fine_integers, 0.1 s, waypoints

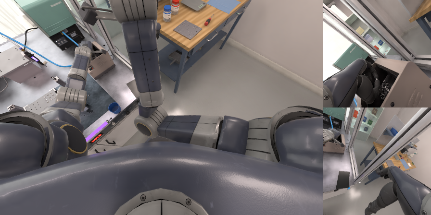R 425 54 403, 0 0 -100, 100 0 0, 96, tips 15 -12 123, 21 106 124, 4 106 125, -13 107 122, -28 104 102. L 747 483 118, 35 27 -90, -88 -23 -41, 0, tips 17 -36 106, 19 -54 108, 6 -44 67, -10 -41 60, -22 -40 54. Camera 90 2 702, 36 -1 -93, -2 -100 0
42462,5418,40255,22201,22217,-53,9600,1492,-1201,12307,2112,10563,12425,393,10631,12533,-1256,10666,12163,-2816,10434,10224,74743,48284,11842,-21664,16036,-1649,0,1719,-3619,10631,1880,-5366,10828,624,-4403,6700,-991,-4133,5989,-2180,-4048,5434

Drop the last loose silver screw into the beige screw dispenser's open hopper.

42475,5428,40227,22204,22217,-40,9600,1492,-1200,12307,2113,10562,12425,393,10631,12533,-1256,10666,12164,-2816,10434,10224,74744,48289,11863,-21658,16000,-1668,48,1834,-4005,10423,1975,-5036,10639,619,-4420,6696,-999,-4173,5954,-2069,-4055,5363
